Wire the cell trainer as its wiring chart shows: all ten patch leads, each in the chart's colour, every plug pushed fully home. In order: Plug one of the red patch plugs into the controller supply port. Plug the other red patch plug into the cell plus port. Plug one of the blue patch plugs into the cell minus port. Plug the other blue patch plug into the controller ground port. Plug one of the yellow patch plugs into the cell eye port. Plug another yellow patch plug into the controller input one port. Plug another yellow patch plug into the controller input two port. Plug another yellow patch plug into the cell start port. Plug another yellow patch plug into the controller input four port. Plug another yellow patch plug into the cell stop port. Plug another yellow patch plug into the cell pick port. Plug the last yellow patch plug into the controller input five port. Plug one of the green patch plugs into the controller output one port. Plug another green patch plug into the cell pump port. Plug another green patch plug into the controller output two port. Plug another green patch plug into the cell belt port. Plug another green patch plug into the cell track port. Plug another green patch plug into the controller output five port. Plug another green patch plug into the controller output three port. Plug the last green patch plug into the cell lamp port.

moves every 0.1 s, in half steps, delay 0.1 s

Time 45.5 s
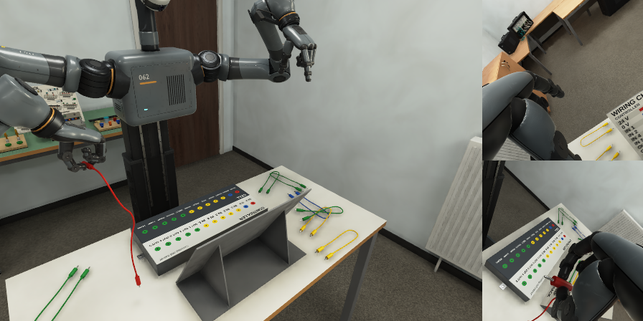C528 R411585401500600499567501575001t518533607i525556609m506545565r487542558e331528435 L540541474500600499437501578071t517513622i529395624m506456575r487460567e539554560

hold
hold
hold
hold
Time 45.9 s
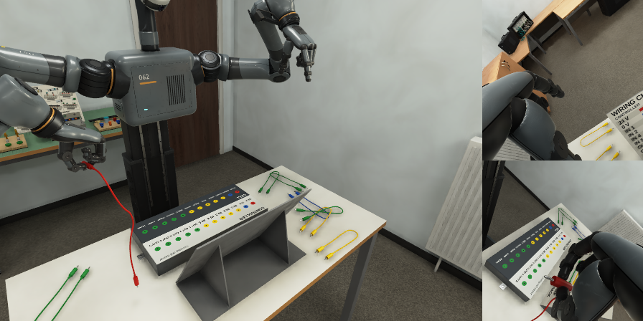C528 R411585401500600499567501575001t518533607i525556609m506545565r487542558e331528435 L540541474500600499437501578071t517513622i529395624m506456575r487460567e539554560

hold
hold
hold
hold
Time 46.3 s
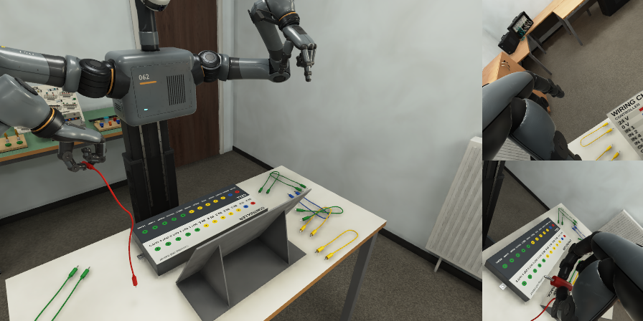C528 R411585401500600499567501575001t518533607i525556609m506545565r487542558e331528435 L540541474500600499437501578071t517513622i529395624m506456575r487460567e539554560

hold
hold
hold
hold
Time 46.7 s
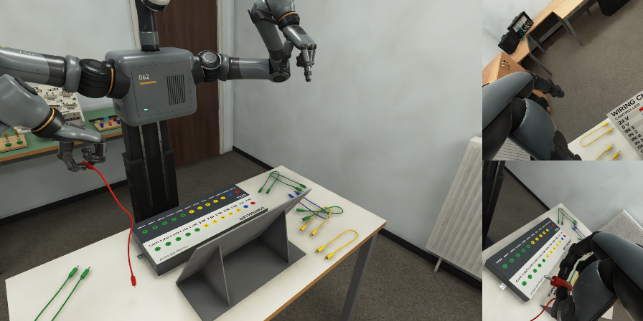C528 R411585401500600499567501575001t518533607i525556609m506545565r487542558e331528435 L540541474500600499437501578071t517513622i529395624m506456575r487460567e539554560

hold
hold
hold
hold
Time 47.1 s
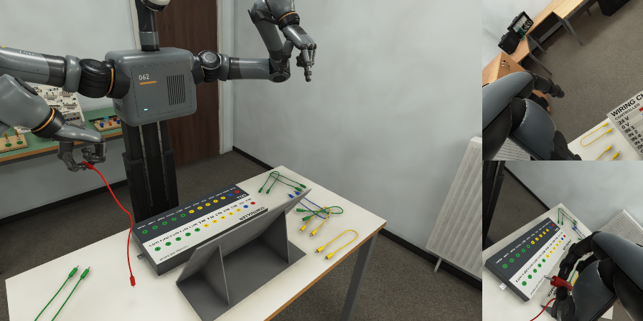C528 R411585401500600499567501575001t518533607i525556609m506545565r487542558e331528435 L540541474500600499437501578071t517513622i529395624m506456575r487460567e539554560

hold
hold
hold
hold
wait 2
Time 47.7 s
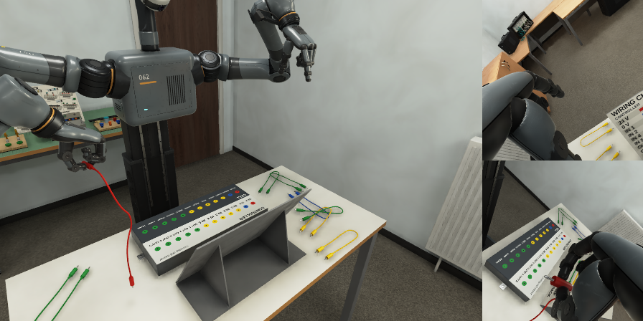C528 R411585401500600499567501575001t518533607i525556609m506545565r487542558e331528435 L540541474500600499437501578071t517513622i529395624m506456575r487460567e539554560

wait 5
R500498500 L500498500
R500490500e500490500 L500490500e500490500
R500476500e500474500 L499476502e500476500
R499462502e500462500 L499460502e500462500
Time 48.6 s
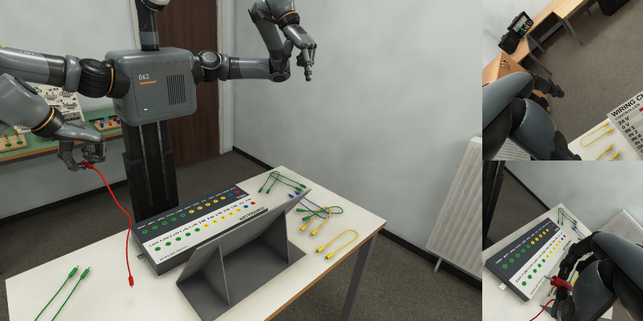C528 R411584401500600499567501575001t518533607i525556609m506545565r487542558e331528435 L540540474500600499437501578071t517513622i529395624m506456575r487460567e539553560

R499450502e500458500 L499450502e500454496
R499446502e500456500 L500446500e500452496
R500454500e500458500 L500456500e500456500
R500460500e500460500 L500460500e499460502
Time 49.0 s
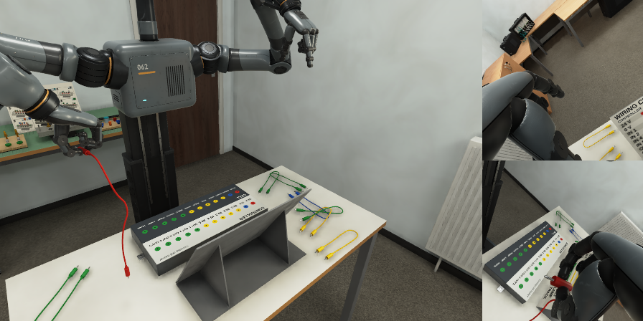C528 R411574401500600498567501575001t518533607i525556609m506545565r487542558e331519435 L540530474500600499437501578071t517513622i529395624m506456575r487460567e539544559

R500460500e500460500 L500460500e500460500
R500460500e500458500 L500460500e500460500
R500460500e501458498 L500460500e500460500
R499466502e501460498 L499466502e500462504
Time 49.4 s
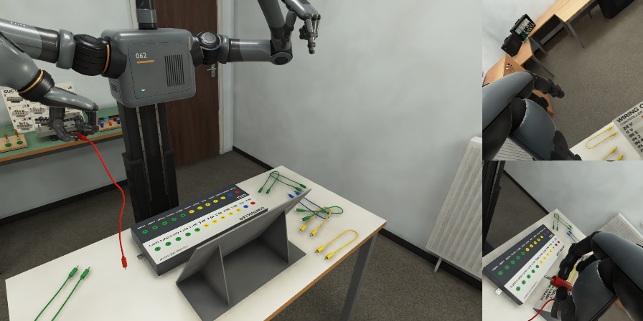C528 R411565401500600499567501575001t518533607i525556609m506545565r487542558e331510435 L541521474500600499437501578071t517513622i529395624m506456575r487460567e539535559

R500476500e501466498 L499478502e499472506
L500492500
hold
hold
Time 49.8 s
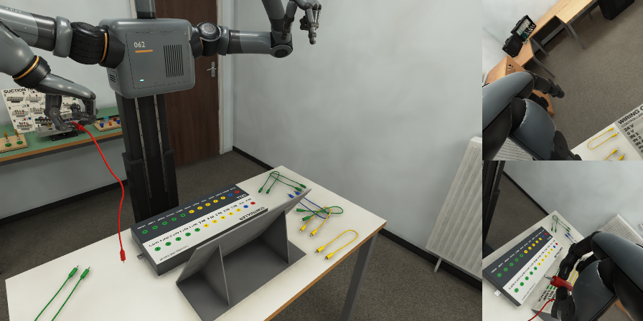C528 R411560401500600499567501575001t518533607i525556609m506545565r487542558e331503434 L540516475500600499437501578071t517513622i529395624m506456575r487460567e539529560

R500498500
hold
hold
hold
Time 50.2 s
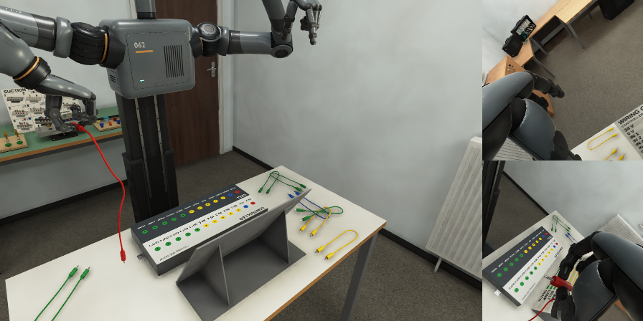C528 R411560401500600499567501575001t518533607i525556609m506545565r487542558e331503435 L540516474500600499437501578071t517513622i529395624m506456575r487460567e539529560

hold
hold
Lm500500506
Li500499500m500493525
Lm500468544
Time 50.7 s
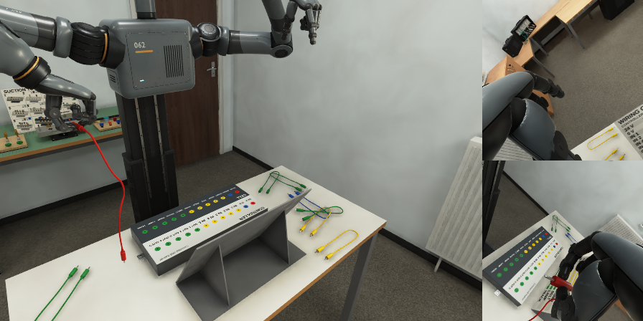C528 R411560401500600499567501575001t518533607i525556609m506545565r487542558e331503435 L540516474500600499437501578071t517513622i529395624m506456576r487460567e539529560

Lm500445541
Lm500450522
Lm500467505
Lm500485500
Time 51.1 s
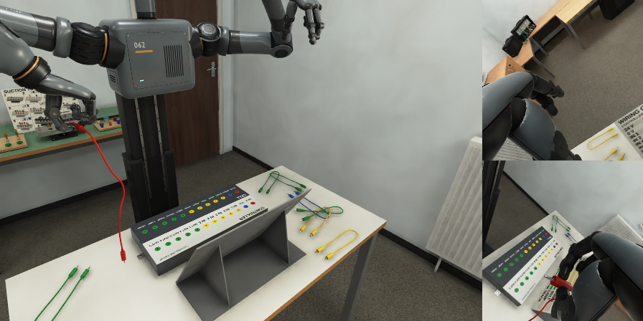C528 R411560401500600499567501575001t518533607i525556609m506545565r487542558e331503435 L540516474500600499437501578095t517513622i529394623m506408625r487460567e539529560

hold
R502500504 L502504497e500496504
R508498510 L510520483499504494500e498486518
R513496517 L519538469500508488500
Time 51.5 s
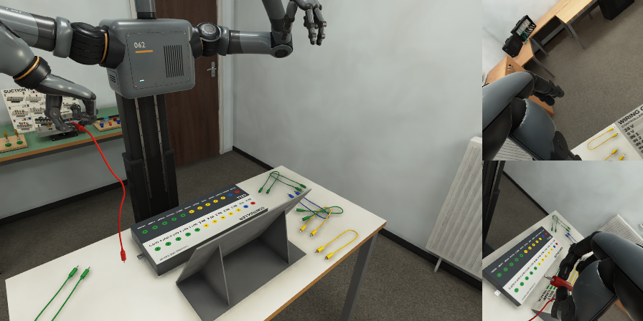C528 R411560401500600499567501575001t518533607i525556609m506545565r487542558e331503435 L541516474500600499437501578096t517513622i529394623m506393625r487460567e539529560

R520494524 L528554458501512484500
R525496527 L533568450499514483500
R526498530 L534578448498514480500
R524496529 L531582453498516477500
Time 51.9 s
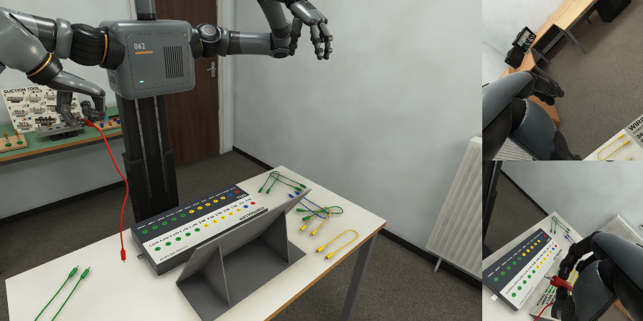C528 R415560406500600498567501575001t518533607i525556609m506545565r487542558e331504435 L546527466510599499444507583096t517513622i529394623m506393625r487460567e539531561

R522496530 L523584463498518477500
R523496531501500498500 L514584469499520476500t500497501i500503501m500504499
R523494531 L507580476500522477500t500491502i499509502m500509500
R524494529 L501578479502526478500t500489502i499511501m500511500
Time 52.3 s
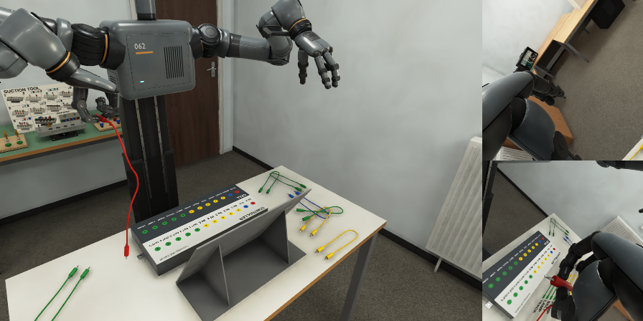C528 R420559412500600499567501575001t518533607i525556609m506545565r487542558e332504434 L553545457526596496457515589096t517512622i529395624m506394625r487460567e538539562

R524494529 L495576478504526479500t500489501i499512500m500512500
R524494529 L490576478504526479500t500489500i499509499m500512500
R524494529 L488578478504526479500t500491500i499510500m500512500
R522496530 L481578481504526479500t500490500i499512500m500512500
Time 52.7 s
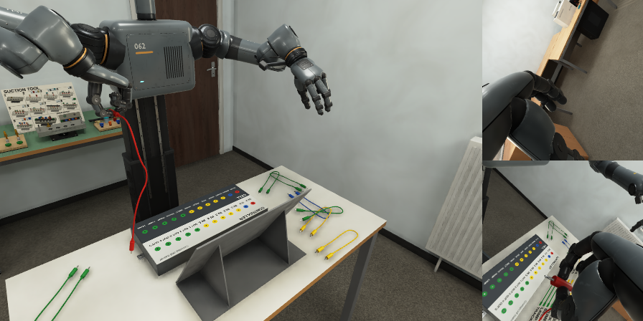C528 R426558419500600499567501575001t518533608i525556609m506545565r487542558e333504433 L552562452541591492478518596072t517498624i528410625m506409625r487460567e536545565

R522496530 L477572484503526480500t500489500i499512500m500512500
R524496529 L475570487503528480500t500490500i499511500m500510500
R524496529 L471570489503528483500t500491500i500505500m500505500
R525496527 L465570495502530485500t500498499i500503499m500503499
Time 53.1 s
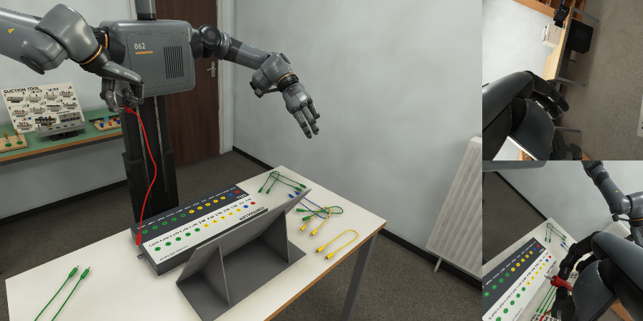C528 R431557425500600499567501575001t518533608i525556609m506545565r487542558e335504431 L548578448552584485501517599046t517486624i526424625m506424625r487460567e534552566

R525494527 L459566498503532488500t500502500i500501500m500501500
R524494529 L452566501503532488500t500498500m500501500
R524494529 L446564504503530488500t500489499i500504500m500504499r500499499
R524494529 L441564508503530488500t500499500i500501500m500501500
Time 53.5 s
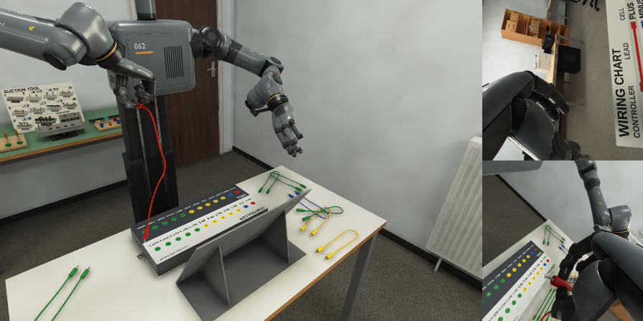C528 R436556431500600499567501575001t518533608i525556609m506545565r487542558e338505428 L540593447556579474525513596041t517484624i526427625m506426625r487460567e531557569

R524494529 L439560512503532488500t500499500
R526496530 L439558514503532488500i500498500m500498501r500500501
R526496530 L439554514503530488500
R523496531 L438552516502530489500
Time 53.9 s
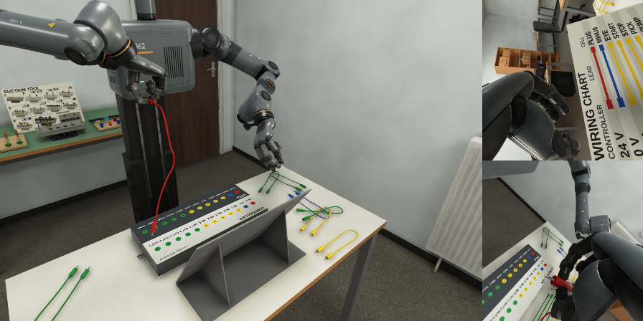C528 R442555438500600499567501575001t518533608i525556609m506545565r487542558e342506424 L527606449557574463548507588035t517480624i526428625m506427625r487459566e528561573

R523494531 L438550521501532494500
R524494529 L434548527500534496500
R523496528 L429544531499534497500
R522496530 L425544534498534499500
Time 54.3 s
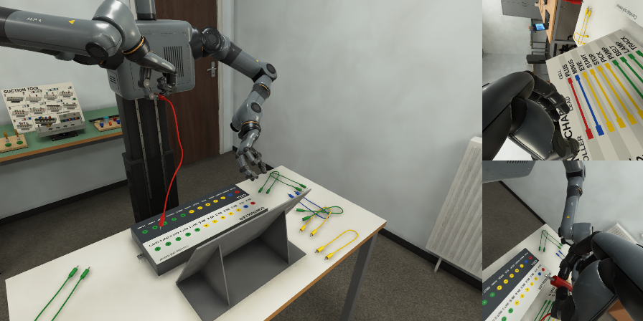C528 R447554444500600499567501575001t518533608i525556609m506545565r487542558e346507421 L514617453551570450568503573036t517479624i526427625m506427625r487459567e525564576

R522496530 L424542536498532499500
R524496529 L423542537499530497500
R526496530 L422540539499530497500
R526496530 L421536541499532497500
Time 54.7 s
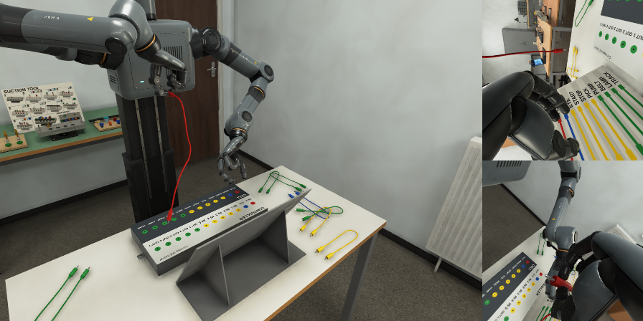C528 R452553451500600499567501575001t518533608i525556609m506545565r487542558e352508417 L497626461539569439584502555036t517479624i526427625m506427625r487459567e523565581

R525496532 L421532545501530498500
R524496529 L424528543501528498500
R520496524 L432524538498524499500
R516496519t501505498i500497499 L445518532498520499500
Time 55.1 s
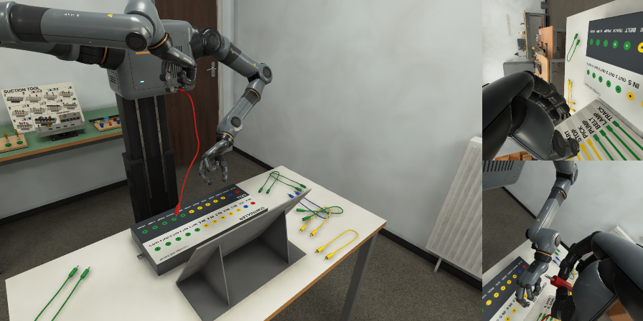C528 R458552457500600499567501575001t518533608i525556609m506545565r487542558e360508414 L480633470526568431594500535036t517479624i526427625m506427625r487459567e521566583

R511496516 L459514524501516498500
R507498511 L474508515501510498500
R504500505 L489504507500504500500
hold
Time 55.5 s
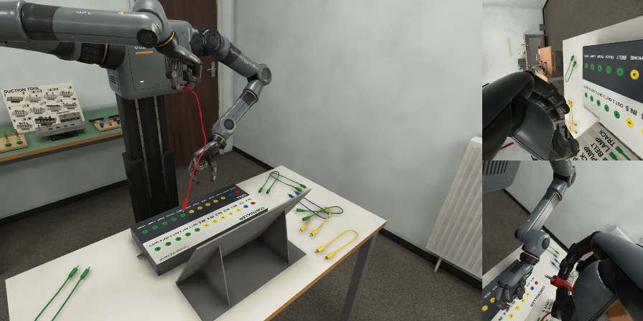C528 R461552461500600499567501575001t518533607i525556609m506545565r487542558e364507413 L470636475519567428597499524036t517479624i526427625m506427625r487459567e521566583

hold
hold
hold
hold
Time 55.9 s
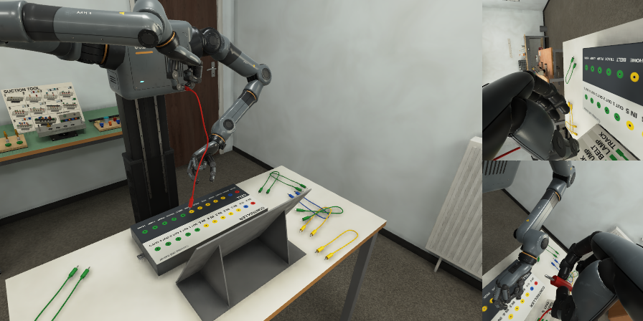C528 R461552461500600499567501575001t518533607i525556609m506545565r487542558e364508413 L470637475518567428597499523036t517479624i526427625m506427625r487459567e521566583

hold
hold
hold
hold
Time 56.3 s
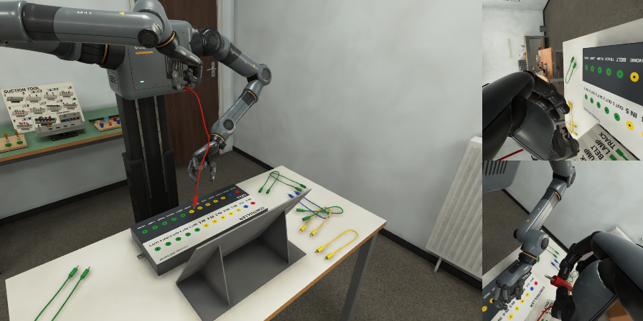C528 R461552461500600499567500575001t518533607i525556609m506545565r487542558e364508413 L470637475518567428597499523036t517479624i526427625m506427625r487459567e521566583

hold
hold
hold
hold
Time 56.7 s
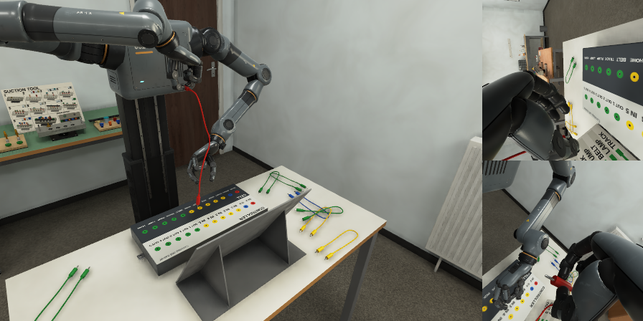C528 R461552461500600499567500575001t518533607i525556609m506545565r487542558e364508413 L470637475518567428597499523036t517479624i526427625m506427625r487459567e521566583

hold
hold
hold
hold
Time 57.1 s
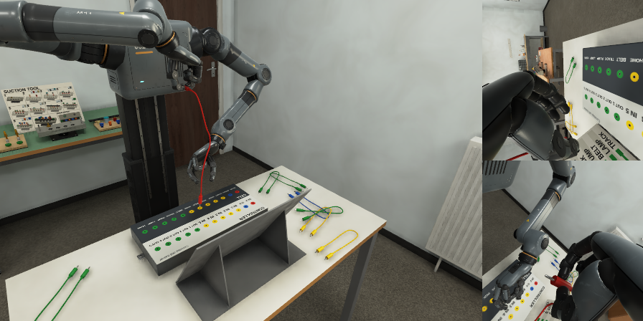C528 R461552461500600499567500575001t518533607i525556609m506545565r487542558e364508413 L470637475518567428597499523036t517479624i526427625m506427625r487459567e521566583

hold
hold
hold
hold
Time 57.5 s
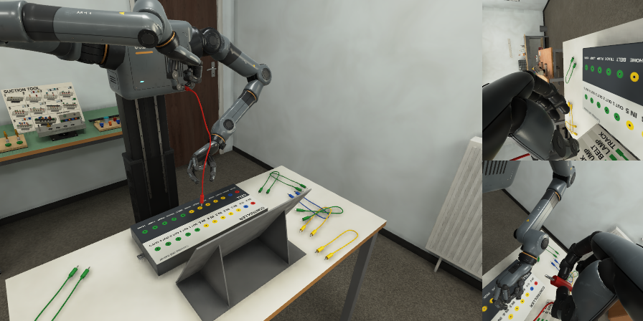C528 R461552461500600499567500575001t518533607i525556609m506545565r487542558e364508413 L470637475518567428597499523036t517479624i526427625m506427625r487459567e521566583

hold
hold
hold
hold
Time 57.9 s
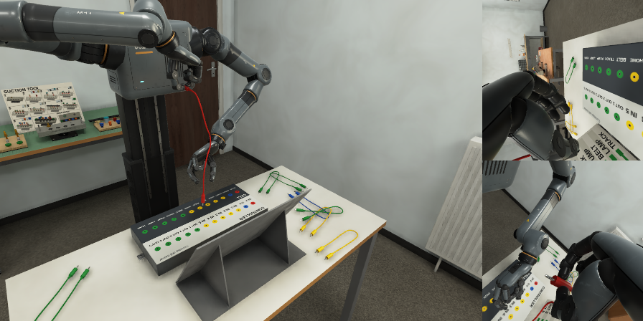C528 R461552461500600499567500575001t518533607i525556609m506545565r487542558e364508413 L470637475518567428597499523036t517479624i526427625m506427625r487459567e521566583

hold
hold
hold
hold
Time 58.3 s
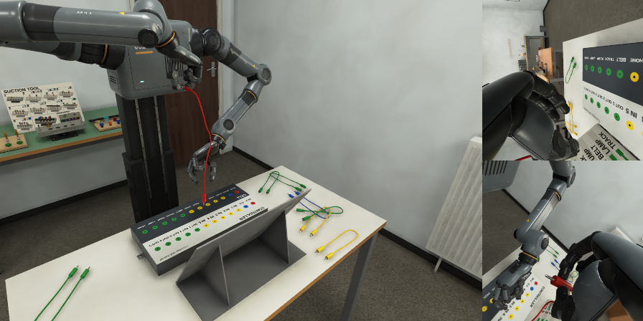C528 R461552461500600499567500575001t518533607i525556609m506545565r487542558e364508413 L470637475518567428597499523036t517479624i526427625m506427625r487459567e521566583

hold
hold
hold
hold
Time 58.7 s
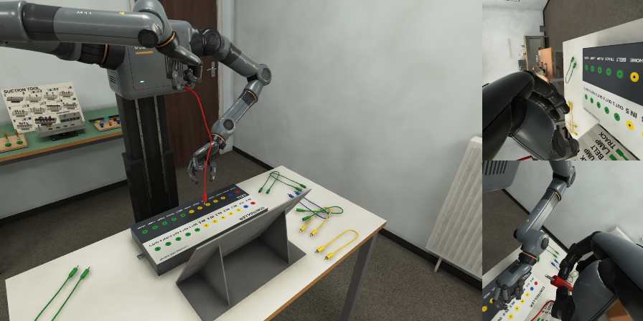C528 R461552461500600499567500575001t518533607i525556609m506545565r487542558e364508413 L470637475518567428597499523036t517479624i526427625m506427625r487459567e521566583

hold
hold
hold
hold
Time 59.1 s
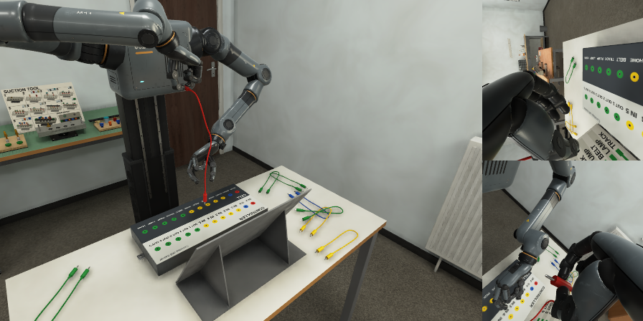C528 R461552461500600499567500575001t518533607i525556609m506545565r487542558e364508413 L470637475518567428597499523036t517479624i526427625m506427625r487459567e521566583

hold
hold
hold
hold
hold
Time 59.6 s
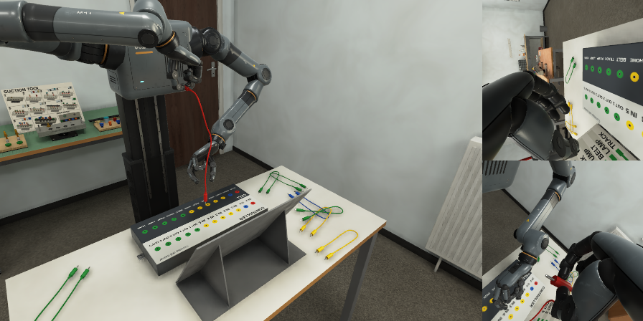C528 R461552461500600499567500575001t518533607i525556609m506545565r487542558e364508413 L470637475518567428597499523036t517479624i526427625m506427625r487459567e521566583

hold
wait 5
L501500498
L502504489499500502500
L503508480
